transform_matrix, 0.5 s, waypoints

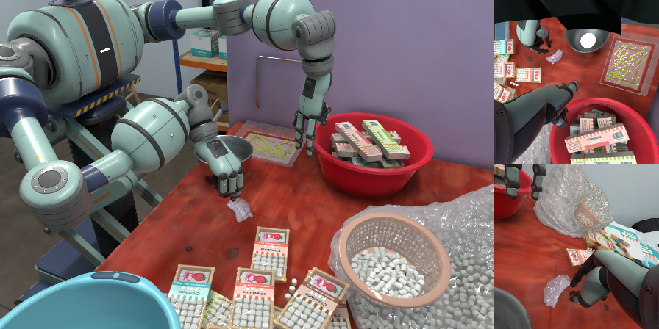R 522 -142 55, 2 -1 -100, 87 -49 2, 0, tips 15 34 124, 21 55 125, 6 35 74, -10 32 70. L 691 62 185, 49 56 -67, 38 56 74, 0, tips 55 -103 75, 27 -144 97, 5 -41 64, -18 -145 97. Camera 816 -736 575, -32 77 -55, 92 39 0
right matrix: 0.489 0.872 0.018 0.522 0.872 -0.489 -0.011 -0.142 -0.001 0.021 -1.000 0.055; gripper: 0.000; thumb: 0.015 0.034 0.124; index: 0.021 0.055 0.125; middle: 0.006 0.035 0.074; ring: -0.010 0.032 0.070
left matrix: -0.786 0.375 0.492 0.691 0.615 0.558 0.557 0.062 -0.066 0.740 -0.669 0.185; gripper: 0.000; thumb: 0.055 -0.103 0.075; index: 0.027 -0.144 0.097; middle: 0.005 -0.041 0.064; ring: -0.018 -0.145 0.097

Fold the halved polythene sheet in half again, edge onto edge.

right matrix: 0.383 0.922 0.055 0.530 0.924 -0.382 -0.018 -0.143 0.004 0.058 -0.998 0.052; index: 0.021 0.054 0.125; ring: -0.010 0.032 0.069
left matrix: -0.786 0.375 0.492 0.691 0.615 0.558 0.557 0.062 -0.065 0.740 -0.669 0.185; index: 0.027 -0.143 0.097; ring: -0.018 -0.144 0.097
